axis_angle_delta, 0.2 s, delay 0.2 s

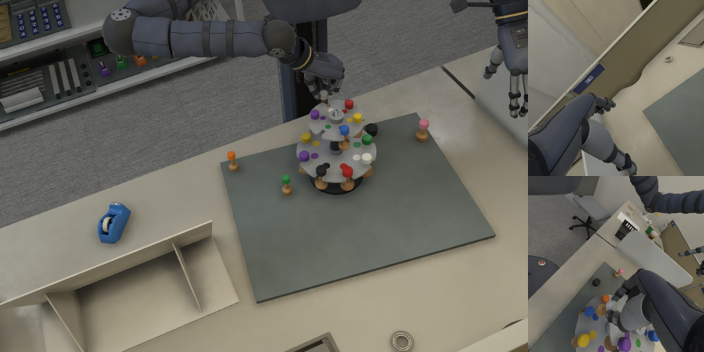R 375 -63 227, 0 0 -100, -13 99 0, 6, tips 15 31 124, 16 60 125, 7 45 62, -11 43 56, -22 42 51. L 570 250 302, 0 0 -100, -100 0 0, 96, tips 15 12 123, 21 -106 124, 4 -106 125, -13 -107 122, -28 -104 102. Camera 1250 -313 1045, -63 6 -77, 21 97 -10

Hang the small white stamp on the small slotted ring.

right position: 1.0 0.1 0.0; rotation: 0.37 -0.92 0.14 0.1; gripper: 0.0; thumb: 0.2 1.5 -0.5; index: 0.2 -1.5 -0.5; middle: 0.0 -0.1 0.0; ring: 0.0 0.0 0.0; little: 0.0 0.0 0.0
left position: 0.0 0.0 0.0
